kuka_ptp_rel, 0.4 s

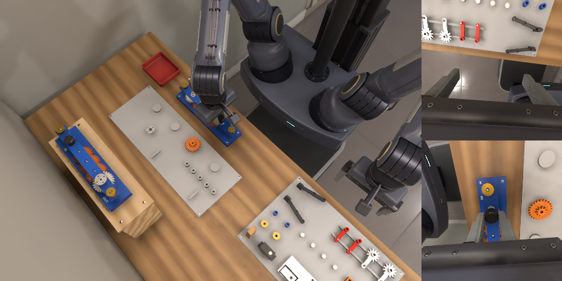R joints -22 26 8 95 -17 76 -51, 398 -67 90, -13 1 -99, 99 -3 -13, 23. L joints 11 -4 1 98 -20 83 -8, 340 355 170, 0 0 -100, 0 -100 0, 110. Torso joints 380. Base. Camera 723 279 990, -26 -32 -91, -71 70 -4

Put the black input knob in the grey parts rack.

R: PTP_REL {A1 -0.26, A2 -0.53, A3 0.14, A4 0.67, A5 0.10, A6 -0.06, A7 0.42}
R: GRIP(18.5)
